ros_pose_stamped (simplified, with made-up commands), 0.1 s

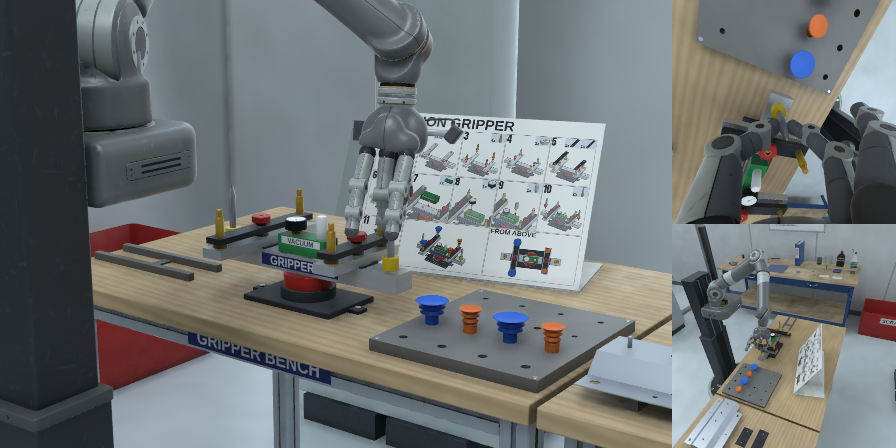R 472 -185 157, -15 -4 -99, -95 -27 15, 6, tips 0 -17 176, 30 95 176, 0 13 177, -30 96 176. Base. Camera -924 -1084 555, 79 57 -24, 58 -81 -1
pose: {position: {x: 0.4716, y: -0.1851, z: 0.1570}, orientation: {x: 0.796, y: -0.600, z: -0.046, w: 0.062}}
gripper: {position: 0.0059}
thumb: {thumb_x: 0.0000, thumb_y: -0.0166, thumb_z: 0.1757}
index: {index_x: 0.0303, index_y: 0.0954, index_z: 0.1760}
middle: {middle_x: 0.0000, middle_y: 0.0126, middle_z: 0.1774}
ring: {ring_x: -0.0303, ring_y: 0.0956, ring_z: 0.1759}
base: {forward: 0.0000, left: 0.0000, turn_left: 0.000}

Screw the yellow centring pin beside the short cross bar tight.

pose: {position: {x: 0.4704, y: -0.1857, z: 0.1589}, orientation: {x: 0.834, y: -0.546, z: -0.042, w: 0.065}}
gripper: {position: 0.0000}
thumb: {thumb_x: 0.0000, thumb_y: -0.0161, thumb_z: 0.1752}
index: {index_x: 0.0303, index_y: 0.0956, index_z: 0.1759}
middle: {middle_x: 0.0000, middle_y: 0.0116, middle_z: 0.1769}
ring: {ring_x: -0.0303, ring_y: 0.0955, ring_z: 0.1759}
